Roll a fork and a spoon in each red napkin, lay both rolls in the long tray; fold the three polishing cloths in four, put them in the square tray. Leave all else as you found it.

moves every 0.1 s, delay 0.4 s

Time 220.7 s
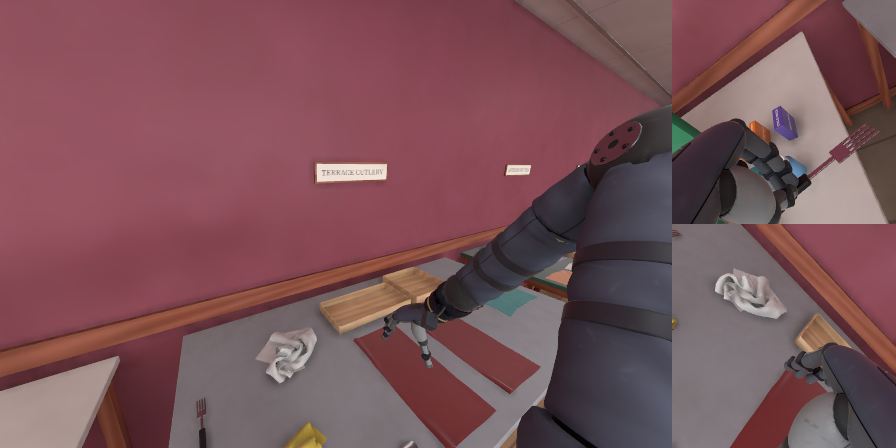C514 R541608367500600500435500576096t515488623i521606624m504606625r487607622l472604602e571499303 L380605257500600500566500425000t515458622i520449624m504444626r488452621l473448609e377581163 E459514

L524505511500506500500
L524505511500506500500
L524504511500506500500
L524504511500507500500
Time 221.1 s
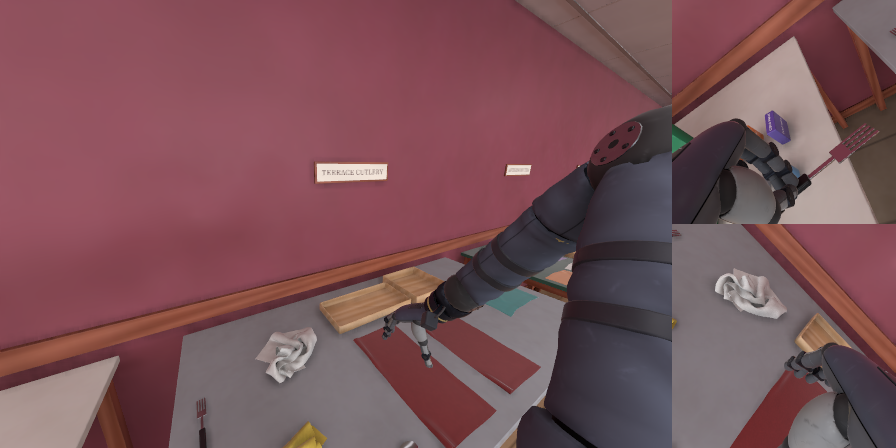C514 R541608367500600500435500576096t515488623i521606624m504606625r487607622l472604602e571499303 L385606259500600500562500422000t515458622i520449624m504444626r488452621l473448609e376584167 E459514

L524505511500507500500
L524504510500506500500
L524504510500506500500
L524505511500507499500
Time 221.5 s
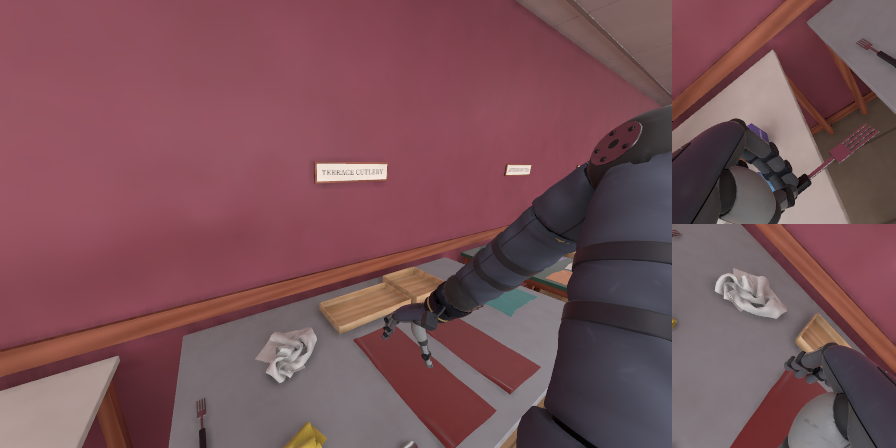C514 R541608367500600500435500576096t515488623i521606624m504606625r487607622l472604602e571499303 L396608264500600500555500416000t515458622i520449624m504444626r488452621l473448609e374589176 E459514

L523504512500507499500
L523504512500506500500
L523505511500506500500
L523506511500506500500
